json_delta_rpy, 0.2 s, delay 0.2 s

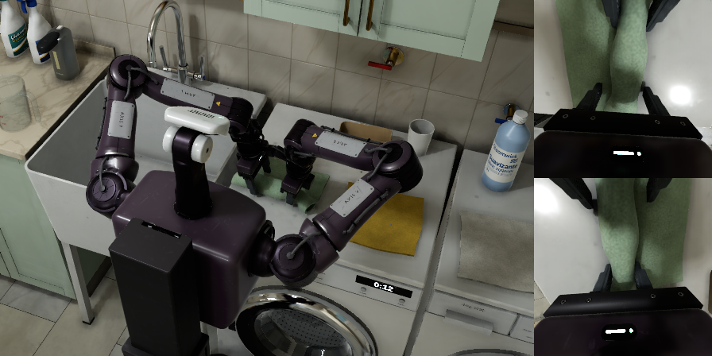R 470 -73 25, 18 13 -98, 98 -5 17, 37. L 478 35 30, 17 -14 -98, -98 5 -18, 74. Base. Camera -737 -508 1361, 65 28 -70, 41 -91 1

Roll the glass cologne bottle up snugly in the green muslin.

{"right": {"grip": 0.27}, "left": {"position": {"x": -1.1, "y": 0.2, "z": -2.0}, "grip": 0.60}}
